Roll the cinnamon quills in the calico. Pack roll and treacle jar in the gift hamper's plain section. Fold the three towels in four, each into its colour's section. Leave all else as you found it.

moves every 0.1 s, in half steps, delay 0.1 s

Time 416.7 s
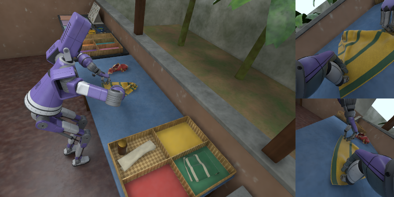C542 R448754522499600504479496598008t515535623i521559625m504559625r488554621e464670435 L420754578505600501405505469008t515464623i521442625m504440625r487446622e339694621

Rr500499500 B444467500
B443467500
B444468500
B448470499
B454473499
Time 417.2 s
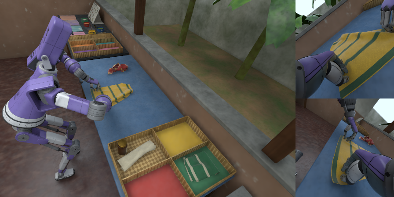C542 R428754493500600504479496598008t515535623i521559625m504559625r488554621e445670407 L401754549505600501405505469008t515464623i521442625m504440625r487446622e320694593

B462477500
B471483500
B482489500
B491495500
hold
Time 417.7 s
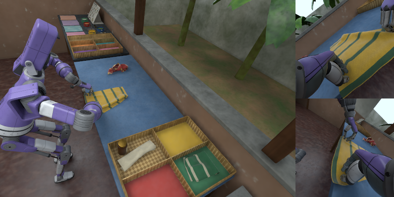C542 R418754477500600504479496598009t515535624i521559625m504559625r488554621e433670389 L390754533505600502405505469008t515464623i521442626m504440625r487446622e308694575

hold
Lt500502501
hold
hold
R495502497 L497502498m500501500
R490502494 L493502496r500501500
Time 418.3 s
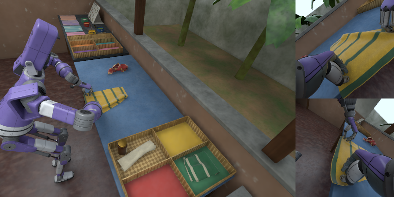C542 R418754477500600504479496598010t515534624i521559625m504559625r488554621e433670388 L390754533504600501405504469008t515464624i521442625m504440625r487446622e308694574

R487502495 L490504494
R487500495 L489502496500498500500t500501500
R493490496 L494492499499498502500i500501500
R502478501499502502500 L502480501
R516470505499510502500t500499501i500503500m500503501r500508500 L513472505t500503501i500497500m500497501r500491500
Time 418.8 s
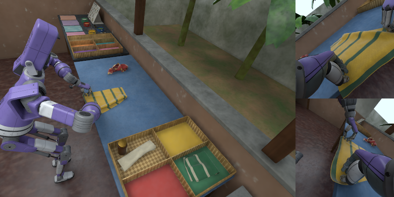C542 R415752476499600504479496598011t515533624i521559625m504559625r488554621e432670386 L388753532504600501405504468008t515465624i521442626m504441625r487447622e307693574

R526472503500518500500t500499500 L520474509i500496500
R528478500500522500500m500502500r500508500 L520482509m500497500r500493500
R525484501500522500500 L518488508r500497500
R516490500500514500500 L510494506t500501500
hold
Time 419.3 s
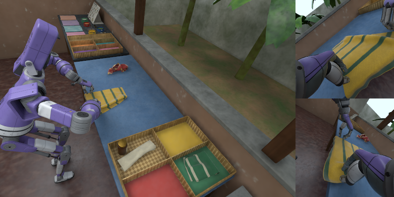C542 R421747476499600504494496600014t515532624i521562625m504562625r488562621e431669383 L392748534503600501405504468014t515468625i521439626m504438625r487439622e309692575

hold
hold
B498502500
B488506500
B473511501
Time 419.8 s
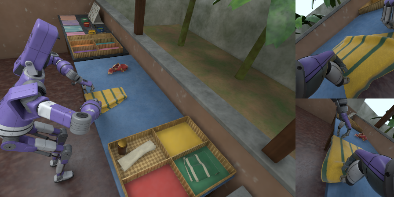C542 R422746476499600504496496600014t515532624i521562625m504562625r488563621e430669383 L393748535503600501405504468015t515468625i521438626m504438625r487438622e309692575

B459516502
L492496498 B450520502
B447522502
B451520502
B459517501
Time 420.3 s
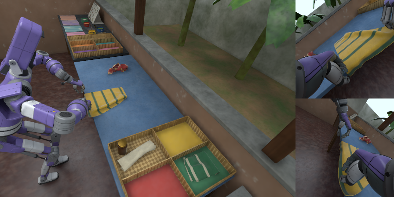C542 R399746475499600504495496600014t515532624i521562625m504562625r488563621e408669382 L369747534504600501405504468015t515468625i521438626m504438625r487438622e286692574

B472512501
R504504500500500500500 B487505501
hold
hold
hold
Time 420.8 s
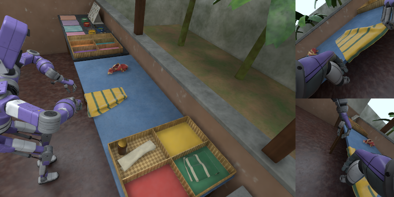C542 R384746475500600504495496600014t515532624i521562625m504562625r488563621e394669381 L355747533504600501405504468015t515468625i521438626m504438625r487438622e271692572

R497498501
hold
hold
hold
R500500500501502498500t500499500i500501500m500501500r500501500 L500500500501500498500t500501500i500499500m500499500r500499500
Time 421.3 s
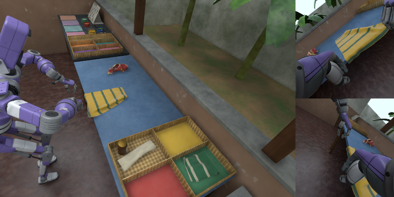C542 R385746475500600504495496600014t515532624i521562625m504562625r488563621e395669381 L356748533504600501405504468015t515468625i521438626m504438625r487438622e272692572

R501500498503504499500t500497500i500502500m500502500r500502500 Lt500502500i500498500m500498500r500498500
R503502495505506499500 L501502498501500494500r500498500
R504504493509508496500t500497500i500502500m500503500r500502500 L502502497502500492500i500498500r500498500
R504504493510512494500 L504504498504500489500t500502500i500498500m500499500r500498500
R505504491513516494500t500498500i500502500m500502500r500502500 L503506499505500487500m500498500
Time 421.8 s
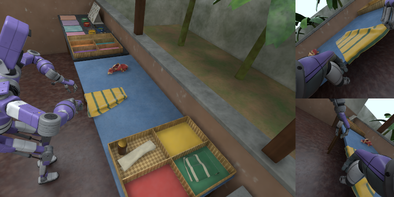C542 R386747474502600509500491600020t515529624i521564625m504564625r488565621e393673377 L356748533508600503406509468019t514470625i521436626m504436625r487435622e271693572

R506504490516518493500i500502500 L503506499505502484500t501502500i500498500r500498500
R507506488518520492500t500498500i500502500m500502500r500502500 L504506498506502482500m500498500
R507508488519520491500i500502500 L504506498507500481500t500502500i500498500m500498500r500498500
R507508488520522489500t500498500i500502500m500502500r500502500 L506506497506500478500
R510508487520524489500 L506508497506502478500t500502500i500498500m500498500r500498500
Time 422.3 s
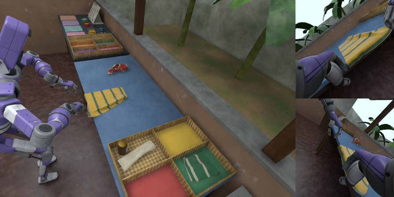C542 R387748472511597521515478596024t515527624i521567625m504567625r487567621e387682368 L358749532522597507408523469024t515472625i521434626m504433625r487433622e268695571

R510508487522526490500t500498500i500502500m500502500r500502500 L505510496508502479500t500502500
R508508486523526488500 L505510496507502476500t500502500i500498500m500498500r500498500
R508510486524526486500t500497500i500502500m500502500r500502500 L507508495507502476500
R510508487524526486500 L506508497507500476500t500502500i500498500m500498500r500498500
R510510487523526488500t500497500i500502500m500502500r500502500 L506508497507500476500
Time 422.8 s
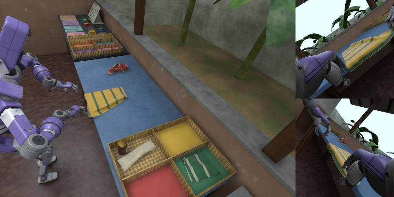C542 R390750469527590535533457584029t515525624i521569626m504569625r487570621e377693360 L360751532542590512414544473029t515475625i521431626m504431625r487430622e264699569

R509510489523526488500 L506510497507502476500t500503500i500498500m500498500r500498500
R507510488523526488500i500502500m500502500r500502500e480534502 L506510497509502477500
R506508490523524488500 L506508497509500477500t500502500i500498500m500498500r500498500
R508508491520524489500t500498500i500502500m500502500r500502500 L506508497506500478500e503520490
R508508491519522491500i500502500m500502500 L505508499505500480500t500502500i500498500m500498500r500498500
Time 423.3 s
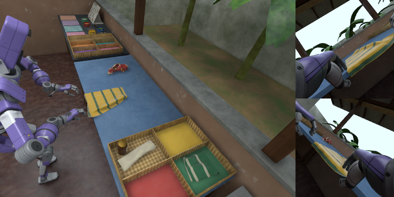C542 R393752466545577545545437563034t515522624i521572626m504572625r487572621e370702359 L362753531560578518425563477034t515478625i521429626m504428625r487428622e263705565

R507508492517520491500t500497500i500502500m500502500r500502500 L505508499507502481500
R505508491517518491500m500502500 L504508498507502483500t500503500i500498500m500498500r500498500
R504506493514518492500t501498501i500502500m500502500r500502500 L505508496505500487500
R506506494513514494500r500502500 L504504498503500488500t501502500i500498500m500498500r500498500
R505506496509510496500t500498500i500502500m500502500r500502500 L503504499502500489500
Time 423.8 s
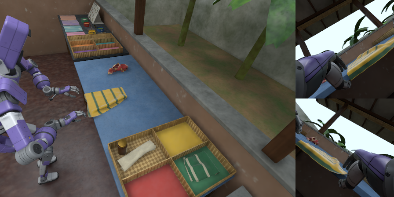C542 R395753464559566547549425544040t515519624i521574626m504575625r487575621e366711362 L364754530572566521436575482040t514481625i521426626m504426625r487425622e264710563

R503504499506508497500i500502500r500502500 L503504499501500494500t500502500i500498500m500498500r500498500
R501502498504506498500 L503502499502500497500i500498500
hold
L500500500
hold
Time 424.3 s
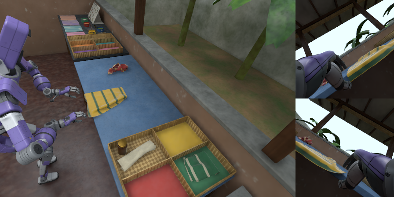C542 R396754463564562546550421536045t515517624i521577626m504577625r487577621e364714363 L365755530576562522441579483044t515483625i521423626m504423625r487423622e264712561

hold
R510502506
R522502513
R536504518
R544506524
R546508525e519504523
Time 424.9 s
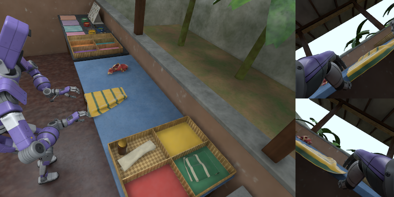C542 R402754466564561547550421536045t515517624i521577626m504577625r487577621e366715365 L365755530576562522441579483044t515483625i521423626m504423625r487423622e264712561

R540506523i500499500r500499500
R529502517
R522500513t500501500
R517498510m500499500
R515498511i500499500m499500500r500499500
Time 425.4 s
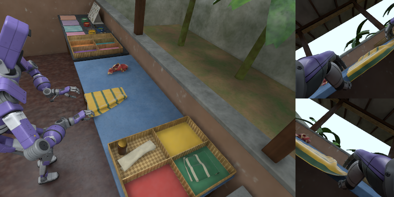C542 R411755471564562547550421536044t515517624i521576626m504577625r487577621e369716370 L365755530576562522441579483044t515483625i521423626m504423625r487423622e264712561

R511498509t500504500i500497500m500499500
R509500505t500501500i500499500
R503500502
hold
Rt500502500i500497500m500497500r500498500
R498500499t500502500i500498500m500499500r500497500
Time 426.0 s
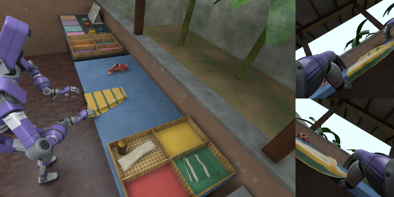C542 R413755473564562546550421536040t515519624i521574626m504575625r487575621e370717372 L365755530576562522441579483044t515483625i521423626m504423625r487423622e264712561

Rt501507499i500495499m500498500r500497500
R498500499t500501500i500499500
Rt500505500i500496500m500498500r500496500
R497502498t500499501i500499500r500498500
R495502497t500503500i500495500m500495500r500495500
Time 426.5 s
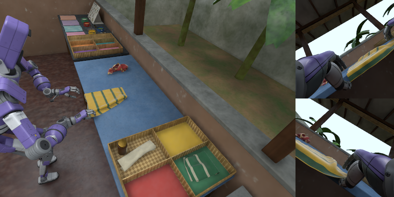C542 R413755473564562547550421536032t515524624i521570625m504573625r487571621e370717371 L365755530576562522441579483044t515483625i521423626m504423625r487423622e264712561

R495500497t500503500i500495500r500495500
R495500497t500504500m500493500
R496500495t500504500i500495500r500495500
R496500495t500506500i500495500m500493500r500496500
R496500495t500504500i500495500r500495500
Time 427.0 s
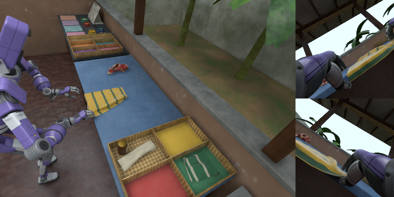C542 R411755472564562547550421536021t515528624i521563625m504565625r487564621e369717371 L365755530576562522441579483044t515483625i521423626m504423625r487423622e264712561

R495500497t500504500i500495500m500495500r500495500
Rt500504500i500497500m500496500
R498502499
Rt500502499i500498499r500496500
Rt500508497i500493498m500497499r500493500
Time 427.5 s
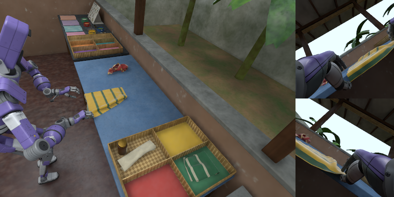C542 R410755471564562546550421536008t516534624i521558625m504558625r487559621e369716370 L365755530576562522441579483044t515483625i521423626m504423625r487423622e264712561

R498500499t501514495i500490497m500496498
Rt501514495i499491497m500496498
hold
hold
hold
Rt501512496i500492497m500497499
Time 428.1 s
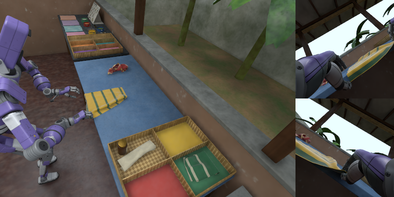C542 R410755471564562547550421536001t515539623i520554625m504556624r487552621e369716370 L365755530576562522441579483044t515483625i521423626m504423625r487423622e264712561

hold
Rr500499500
Ri500491497
Rt501512496m500496499
hold
Rr500499500
Rt501513495
R500498500i499490496
R502492501
R503484499501500498500
R503476499502500497500
R503468499503500495500e507488495
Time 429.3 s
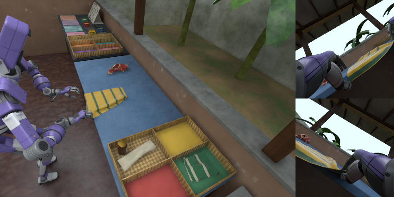C542 R410754471564561547549421536000t516539623i521554625m504555624r487550621e369716369 L365755530576562522441579483044t515483625i521423626m504423625r487423622e264712561

R502462501506500494500e509488496
R502460501506500494500
R503460499503500495500
R504460500503500495500
R503462499503500495500
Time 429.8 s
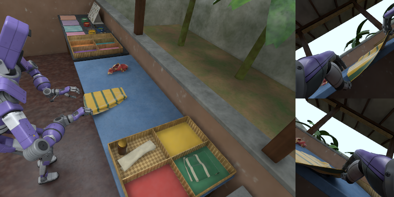C542 R411744471567557549546418533000t516539623i521554625m504555624r487550621e371713368 L365755530576562522441579483044t515483625i521423626m504423625r487423622e264712562

R503470499503500495500
R500480500
R500488500
R500494500503500499500
hold
